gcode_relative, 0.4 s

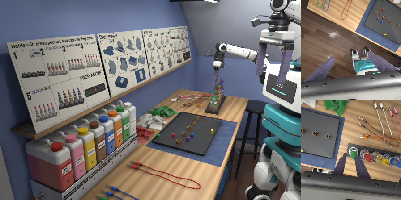R 248 -538 1105, 8 -5 -100, -49 -87 0, 32. L 330 173 1338, 0 0 -100, 0 -100 0, 128. Base. Camera 886 967 1548, -11 -93 -34, -99 12 0

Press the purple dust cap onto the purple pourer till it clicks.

T1 G91 G1 X64.7 Y54.7 Z-5.6 A-0.1 B0.3 C9.8 S32.3
